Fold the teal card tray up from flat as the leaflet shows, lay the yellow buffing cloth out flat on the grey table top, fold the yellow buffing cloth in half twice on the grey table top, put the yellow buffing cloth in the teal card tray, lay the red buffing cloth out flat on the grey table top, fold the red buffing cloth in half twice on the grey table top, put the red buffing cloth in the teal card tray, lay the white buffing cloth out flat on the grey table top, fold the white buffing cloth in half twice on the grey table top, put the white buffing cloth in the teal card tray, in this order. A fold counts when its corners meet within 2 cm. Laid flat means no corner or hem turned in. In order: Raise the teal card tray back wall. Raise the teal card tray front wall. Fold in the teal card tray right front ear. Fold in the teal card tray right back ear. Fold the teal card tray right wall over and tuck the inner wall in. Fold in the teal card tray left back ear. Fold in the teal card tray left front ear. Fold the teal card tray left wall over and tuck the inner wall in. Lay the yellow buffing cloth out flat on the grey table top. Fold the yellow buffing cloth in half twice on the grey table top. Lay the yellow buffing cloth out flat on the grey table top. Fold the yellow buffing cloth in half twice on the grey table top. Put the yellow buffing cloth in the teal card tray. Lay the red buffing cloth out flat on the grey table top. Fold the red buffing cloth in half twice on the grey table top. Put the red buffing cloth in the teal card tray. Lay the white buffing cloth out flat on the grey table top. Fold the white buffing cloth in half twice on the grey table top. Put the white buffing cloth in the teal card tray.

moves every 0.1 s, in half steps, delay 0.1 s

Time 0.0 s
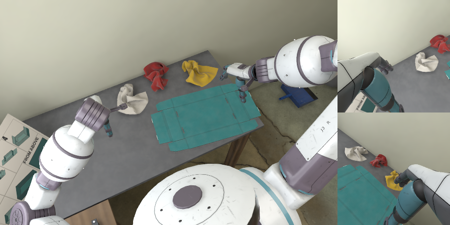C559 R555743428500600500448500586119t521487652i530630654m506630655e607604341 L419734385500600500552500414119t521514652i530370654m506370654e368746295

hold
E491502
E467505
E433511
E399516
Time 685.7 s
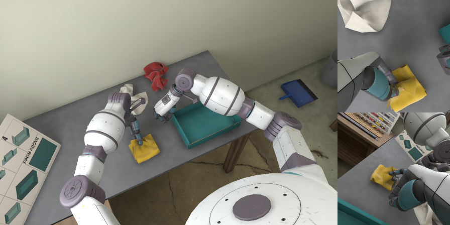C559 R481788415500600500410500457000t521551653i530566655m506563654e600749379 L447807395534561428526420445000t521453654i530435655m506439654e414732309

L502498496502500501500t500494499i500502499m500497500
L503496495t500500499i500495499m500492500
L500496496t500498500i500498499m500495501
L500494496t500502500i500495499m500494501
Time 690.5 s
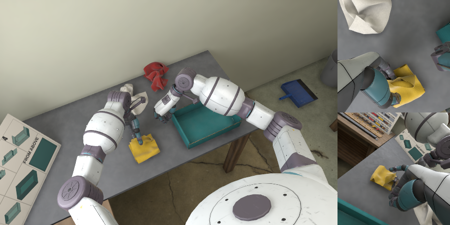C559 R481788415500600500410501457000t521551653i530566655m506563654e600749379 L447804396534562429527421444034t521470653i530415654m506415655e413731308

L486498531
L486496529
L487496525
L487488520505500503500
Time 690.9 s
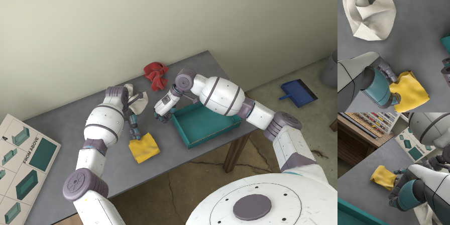C559 R481788415500600500410501457000t521551653i530566655m506563654e600749379 L444803402534561429527421445034t521470653i530415654m506415655e418728315

L486480513509500505500
L487472507513500505500
L488470505513500505500
L491468504512500507500
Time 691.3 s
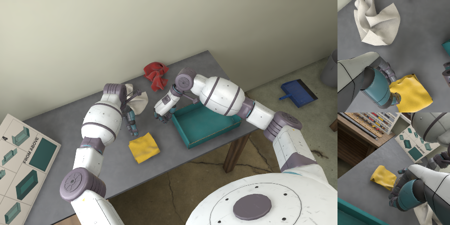C559 R481788415500600500410500457000t521551653i530566655m506563654e600749379 L441799405532567433529426439034t521470653i530415654m506415655e415726313

L491470504512500507500
L494474503511500506500
L495482502508500502500
L497490501
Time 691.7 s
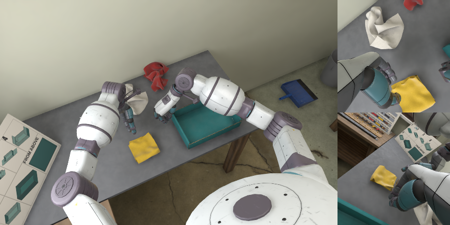C559 R481788415500600500410500457000t521551653i530566655m506563654e600749379 L440793406529574439532433433034t521470653i530415654m506415655e410724309

hold
hold
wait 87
R498500499499502502500 L498500499
R497502494500506500500t501502499m500501500 L494498494502504501500e489492494
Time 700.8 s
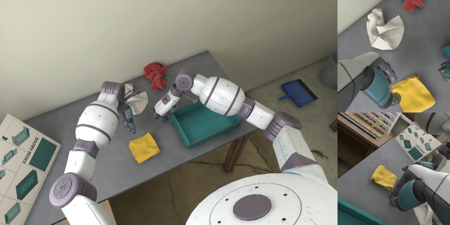C559 R481788415500600500410500457000t521551653i530566655m506563654e600749379 L439792406529574440532433433034t521470653i530415654m506415655e409724308

R493504487500512500500t501501499i500498499 L489494492506512501500
R490504476500522500500t501496500i500503499m500505500 L480490487510518503500
R487504470501528498500t501499500i500500499m500502500 L474488481514524503500
R486506467501530498500t501496500i500503500m500504500 L473486479517526502500
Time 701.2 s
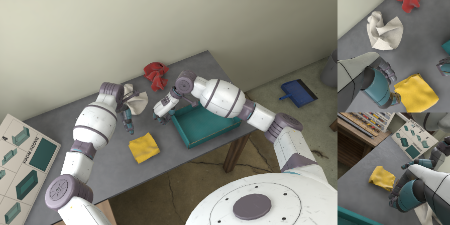C559 R479788413500600500406500466000t521550653i530566655m506565654e602751378 L437792404524577441527436428034t521470653i530415654m506415655e405723306

R485504469500530500500t500498500 L473486479515526501500
R485506469498530499500t500495500i500505500m500505500 L471490478514526503500
R484504471501532498500t500498500i500502500m500502500 L470490479514528503500
R483506468501532498500t500496500i500504500m500504500 L473488479514528503500
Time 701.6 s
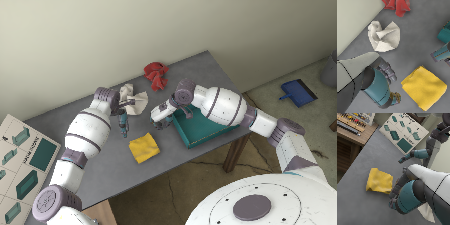C559 R476789406502600499401501488003t521546653i530569655m506570654e604754375 L430789400511584447514446417034t521470653i530415654m506415655e398722297

R481504467500530500500t500498500i500502500m500502500 L476488478515526501500
R481504467500530500500t500495500i500505500m500505500 L476490478515526501500
R481506467501530498500t500499500i500502500m500501500e492518486 L477494476514526499500e470494454
R480506469500530496500t500496500i500504500m500504500 L479498475514526496500
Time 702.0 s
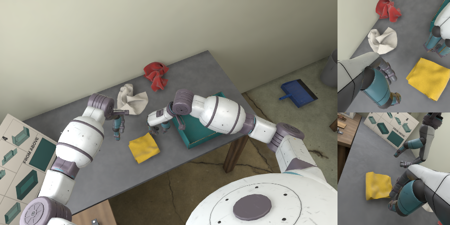C559 R473790400502600499401502511011t521542653i530573655m506574654e604758371 L424787396499590456497456410034t521470653i530415654m506415655e391722287

R480506469498530495500t500498500i500501500m500501500 L480500473513526493500
R480508469497530496500t500495500i500505500m500505500 L483502473513526493500
R482506470497530496500t500499500i500502500m500501500 L481502472514526492500
R482504470498530495500t500496500i500504500m500504500 L484502471514526492500
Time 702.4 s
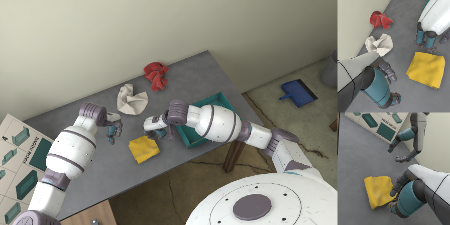C559 R468792392505600496407506535020t521538653i530578654m506578654e598764367 L420787390494594467476467409034t521470653i530415654m506415655e385722274

R480506469498530495500t501498500i500501500m500502500 L484504471514526492500
R480506469498530495500t501495500i500504500m500505500 L483502473514526492500
R481508472497530494500t500499500i500501500m500501500 L483504473513526493500
R481506472497530494500t500496500i500504500m500504500 L485502474513528493500
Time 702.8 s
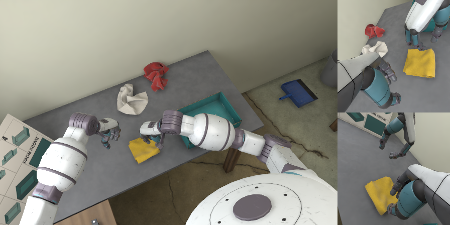C559 R464793386507599492417510555027t522534653i530581654m506582654e591770363 L416788385494597478457478413034t521470653i530415654m506415655e381724264

R480504471498530495500t500498500i500502500m500501500 L484504471514528492500
R480504469498530495500t500495500i500505500m500505500 L482504470514526492500
R479506468498530495500t500499500i500501500m500501500 L481502472514526492500
R478512470498528495500t500496500i500504500m500504500 L483504473511526492500e492500464
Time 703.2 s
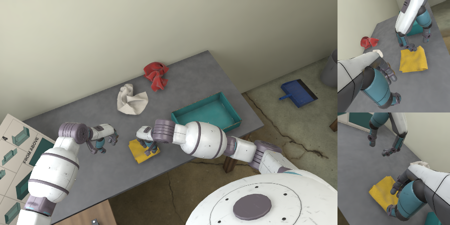C559 R461794380508599489430514570033t521531653i530584655m506585654e584773359 L413788380495599488441488420034t521470653i530415654m506415655e380725257

R478516474498528495500t500494500i500506500m500506500 L485504474511526492500
R478522477497528496500t500490500i500509500m500509500 L487504477510522494500
R477526479499528497500i500508500m500508500 L491504484507514495500
R479526484501522498500 L493500492504508497500
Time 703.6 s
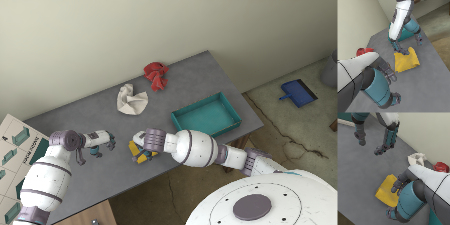C559 R456797375508598485447517583047t521525653i530592655m505592654e575778353 L410789375498600498427497432034t521470653i530415654m506415655e379726250

R482522490501516498500e480506487
R490516497
hold
hold
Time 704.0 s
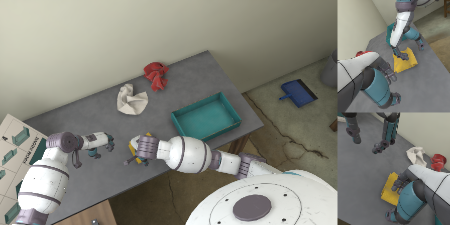C559 R453802372507598484457518589056t521520653i530596655m505596654e570780350 L409789374500600500424499435034t521470653i530415654m506415655e379726249

hold
R496504503505500503500i500499500m500499500
R492508507509500505500t500501500i500498500
R488512509511500506500t500504500i500499500m501500500
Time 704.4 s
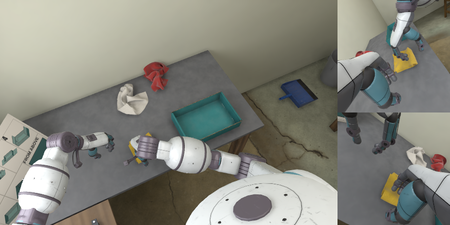C559 R452802372507599485457516589056t521520653i530596655m505596654e570780350 L409789374499600500424499435034t521470653i530415654m506415655e379726249

R488512509511500506500t501507500i500497500m500499500
R488512509511500504500t500501500i500498500m500497500
R488510509511500506500t500502500i500498500m500499500
R491510504507500504500t500499500i500499500
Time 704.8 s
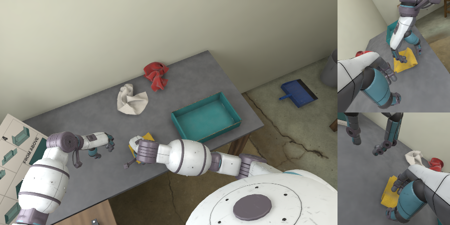C559 R450805375503600493457508590049t522525653i530593655m506595654e571780349 L409789374499600499424499435034t521470653i530415654m506415655e379726249

R497512501505500503500t500501500i500497500m500497500
R500512500505500503500t500502500i500498500m500499500
R499512502505500503500t500506499i500496499m500498500
R499512502504500502500t500501500i500498500m500498500
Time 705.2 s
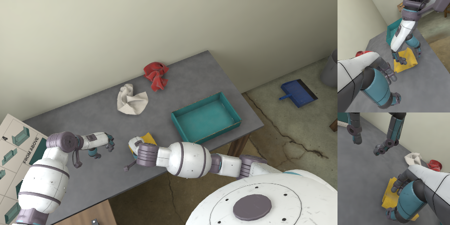C559 R449807376501600498457503590046t522525653i530591655m506592654e572781348 L409789374500600499424499435034t521470653i530415654m506415655e379726249

R499510502504500502500t499500500m500500501
R500508500t500503500i500498500m500499500
Rt500499500i500501500m500498500
Ri500501500
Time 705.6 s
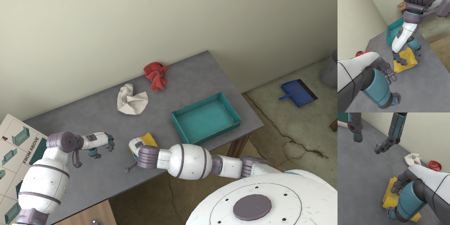C559 R448809376500600500457500590042t521528653i530588654m506592655e573781347 L409789374500600499424499434034t521470653i530415654m506415655e379726249

Rt500500501i500499500
Rt500502500i500497500m500496500
R499500502t500503500i500499500m500499500
Rt500501500
